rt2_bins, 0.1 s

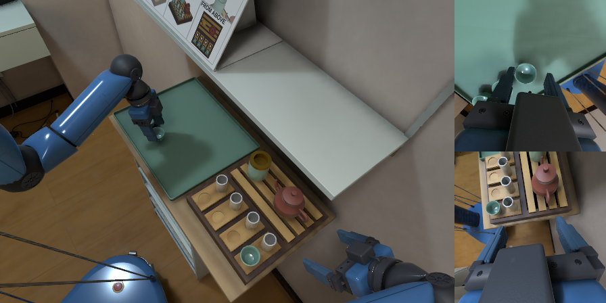R 619 -187 164, -10 64 -76, 99 16 0, 94. L 419 352 63, 14 -11 -98, -60 -80 0, 57. Base. Camera 326 -234 778, 29 48 -83, 89 -45 5

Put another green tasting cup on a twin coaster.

0 128 128 128 128 128 128 0 128 129 125 128 128 128 99 128 128 128
